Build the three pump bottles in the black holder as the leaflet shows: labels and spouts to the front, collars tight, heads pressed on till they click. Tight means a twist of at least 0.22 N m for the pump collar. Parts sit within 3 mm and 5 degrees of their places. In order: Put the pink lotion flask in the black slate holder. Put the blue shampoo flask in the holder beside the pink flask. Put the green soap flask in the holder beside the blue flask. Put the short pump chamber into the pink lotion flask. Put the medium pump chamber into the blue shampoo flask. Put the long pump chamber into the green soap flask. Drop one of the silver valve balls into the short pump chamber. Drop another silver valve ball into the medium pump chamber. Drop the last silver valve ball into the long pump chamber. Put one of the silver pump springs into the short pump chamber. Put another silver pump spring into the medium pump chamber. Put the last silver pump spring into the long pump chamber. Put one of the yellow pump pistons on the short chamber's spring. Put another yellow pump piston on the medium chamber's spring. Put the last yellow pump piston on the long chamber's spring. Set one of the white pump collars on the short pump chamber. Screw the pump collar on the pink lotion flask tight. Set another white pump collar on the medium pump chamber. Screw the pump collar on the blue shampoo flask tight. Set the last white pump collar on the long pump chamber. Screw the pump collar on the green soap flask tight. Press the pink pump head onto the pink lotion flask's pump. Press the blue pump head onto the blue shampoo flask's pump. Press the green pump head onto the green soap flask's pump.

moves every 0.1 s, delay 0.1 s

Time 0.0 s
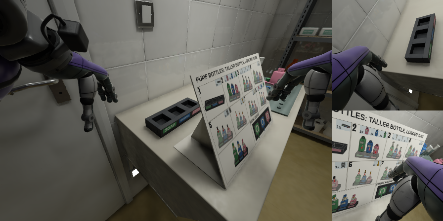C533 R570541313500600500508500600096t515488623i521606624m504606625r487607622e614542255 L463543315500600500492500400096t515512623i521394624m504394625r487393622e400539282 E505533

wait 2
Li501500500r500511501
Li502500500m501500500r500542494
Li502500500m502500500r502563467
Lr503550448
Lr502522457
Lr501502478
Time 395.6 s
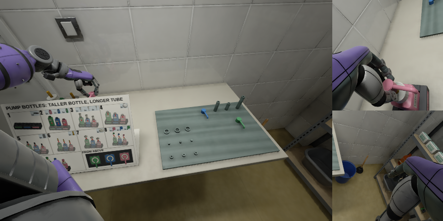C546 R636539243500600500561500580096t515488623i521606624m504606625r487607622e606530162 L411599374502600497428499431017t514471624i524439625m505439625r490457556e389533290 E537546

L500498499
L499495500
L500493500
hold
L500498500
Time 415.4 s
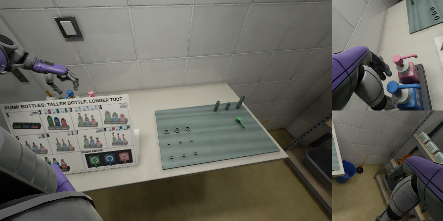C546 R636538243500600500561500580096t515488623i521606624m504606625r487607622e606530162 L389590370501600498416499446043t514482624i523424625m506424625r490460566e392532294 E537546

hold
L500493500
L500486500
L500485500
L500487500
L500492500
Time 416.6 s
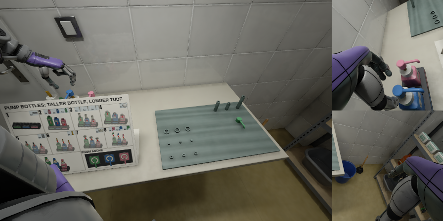C546 R636538242500600500561500580096t515488623i521606624m504606625r487607622e607530162 L389583370501600498416499446043t514482624i523424625m506424625r490460566e391531293 E537546

B526476502
B528473502
B526475502
B520481501
B511490501
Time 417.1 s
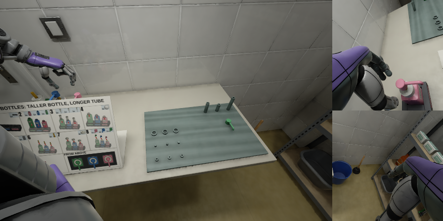C546 R636539243500600500560500580096t515488623i521606624m504606625r487607622e605530161 L389583370500600497416499446043t514482624i523424625m506424625r490460566e390531293 E537546

hold
hold
hold
hold
hold
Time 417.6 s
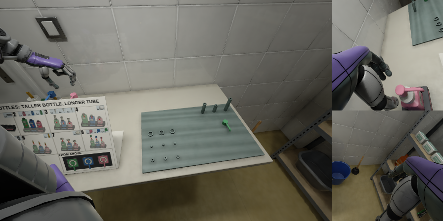C546 R636538242500600500561500580096t515488623i521606624m504606625r487607622e607530162 L389583370501600498416499446043t514482624i523424625m506424625r490460566e392531293 E537546

hold
hold
hold
L517503501
L535506502500499500500t501501500m500499500
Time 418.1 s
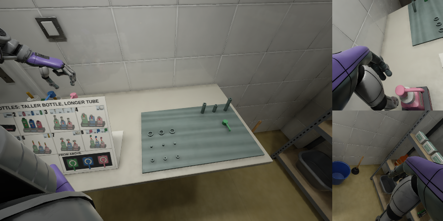C546 R636538242500600500561500580096t515488623i521606624m504606625r487607622e606530162 L389583370501600498416499446043t514482624i523424625m506424625r490460566e391531293 E537546

L546508503
L551509503500499500500
L553509503501498500500
L554509503
L553508502500498499500
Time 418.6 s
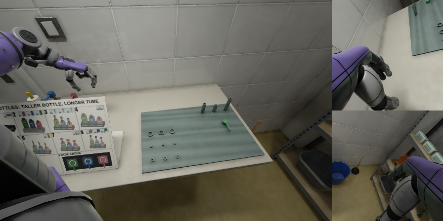C546 R636538242500600500561500580096t515488623i521606624m504606625r487607622e606530162 L413587372500600498417498444044t515483624i523424625m506423625r490460566e389530290 E537546

L554509502500498499500
L554510501
L552509501501498500500
L553509500
L554509500500498499500
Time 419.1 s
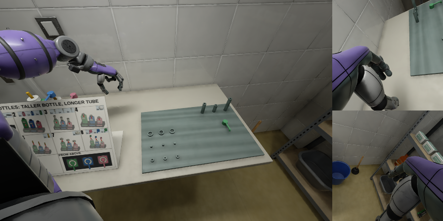C546 R636538243500600500561500580096t515488623i521606624m504606625r487607622e606530162 L442592373500600498419499441044t515483624i523424625m506423625r490460566e392529295 E537546

L552509500500498499500
L553509499501498500500
L553509498
L554509498500498500500
L552509497500498500500
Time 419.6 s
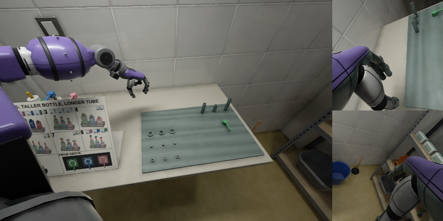C546 R636538243500600500561500580096t515488623i521606624m504606625r487607622e606530162 L469597372500600499421499439044t515483624i523424625m506423625r490460566e401533308 E537546

L554509496501498500500e528508525
L552509497501498500500
L552508497501498499500
L553510495500498500500
L553510495500498500500
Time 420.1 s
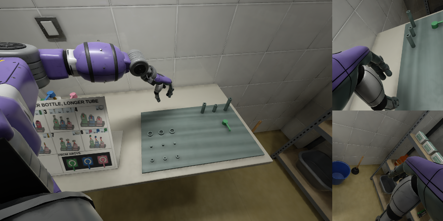C546 R636538242500600500561500580096t515488623i521606624m504606625r487607622e606530162 L501602370500600499423500436044t515483624i523424625m506423625r490460566e417538321 E537546

L552509494
L552509494501498500500
L552509494
L552509493501498500500e547508509
L551510493e547507506
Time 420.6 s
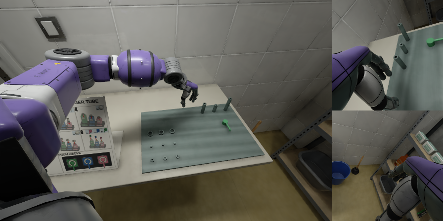C546 R636538242500600500561500580096t515488623i521606624m504606625r487607622e606530162 L530607367500600499426499433044t515483624i523424625m506423625r490460566e441545330 E537546

L553510492501498499500e550509503
L552513491
L552512491501498500500
L550513491
L550514490
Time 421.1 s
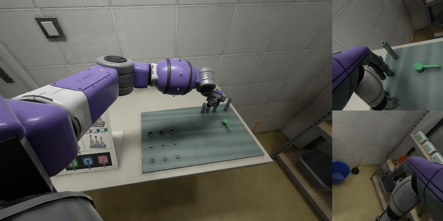C546 R636538243500600500561500580096t515488623i521606624m504606625r487607622e606530162 L559614363500600500428500430044t515483624i523424625m506423625r490460566e469550331 E537546

L542512492
L533509494
L517505497e519500492
L505502499
L500500501500499499500
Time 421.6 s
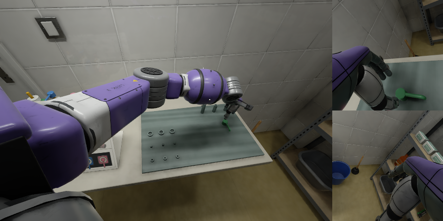C546 R636539243500600500561500580096t515488623i521606624m504606625r487607622e606530162 L578619359499600500428499430044t515483624i523424625m506423625r490460566e490554324 E537546

hold
L500500500
L500501500
L499508500
L499517500
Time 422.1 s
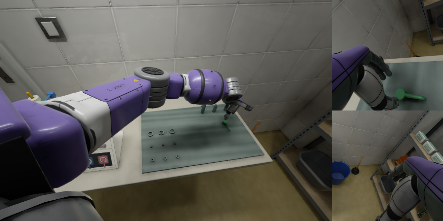C546 R636539243500600500561500580096t515488623i521606624m504606625r487607622e606530162 L579620359500600500429500430044t515483624i523424625m506423625r490460566e490554324 E537546

L499521500
L500519500501500500500
L500517500
L500516500t500497500i500503500m500503500
L499513500t500495500i500505500m500505500
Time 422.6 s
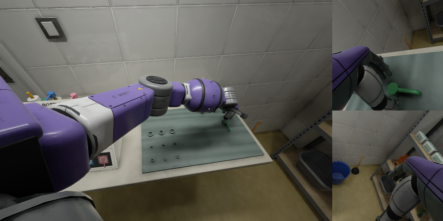C546 R636539243500600500561500580096t515488623i521606624m504606625r487607622e606530162 L579630359500600500429500430044t515483624i523424625m506423625r490460566e492559321 E537546

L500510500i500505500m500505500
Lt500496500i500505500m500505500
L500502499t500497500i500505500m500505500
Lt500497500i500505500m500505500
Lt499497500i500505500m500505500
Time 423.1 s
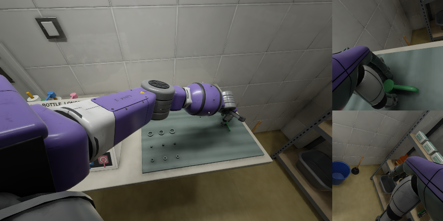C546 R636539243500600500561500580096t515488623i521606624m504606625r487607622e606530162 L578634359500600500429500430030t516477624i523432625m506432625r490460566e493561319 E537546

Lt499497500i500505500m500505500
Lt500496500i500505500m500505500
Lt500496500i500505500m500505500
Lt500501500i500501500m500505500
L500499500t501495499i500503499m500502499
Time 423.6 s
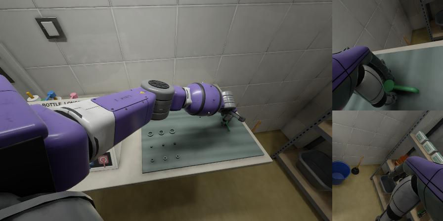C546 R636539243500600500561500580096t515488623i521606624m504606625r487607622e606530162 L578634359500600500429500430021t515474624i524438626m506438626r490460566e493561319 E537546

L500492500t502484496i499507497m499505497r500500498
L500485500t502480494i499509497m499506496r500500497
L500482500t501482495m500507497
L500485501t501482495i498510497m500508497r500500497
L501491500r500500497
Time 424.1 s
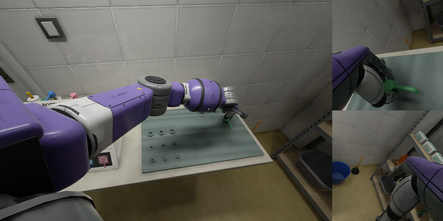C546 R636539243500600500561500580096t515488623i521606624m504606625r487607622e606530162 L578628359500600501429501430018t515472624i524439625m506439625r490460563e491559321 E537546

L501497500t502481495
Lm499509496r500499497
hold
L500499500
L500495500t503481494i498511496m500509496r500499498e499494503
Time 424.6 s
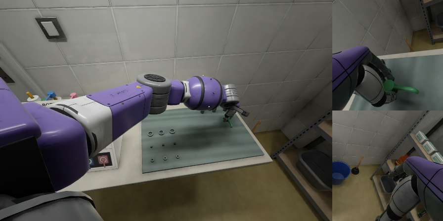C546 R636539243500600500561500580096t515488623i521606624m504606625r487607622e606530161 L578626359500600500429500430018t514472624i524439626m506439625r490459559e491558322 E537546

L499492500t503480494r500499498
L499494500i498512496r500499498
Lt502479493r500499499
L501499500m500510496
Lt502478493
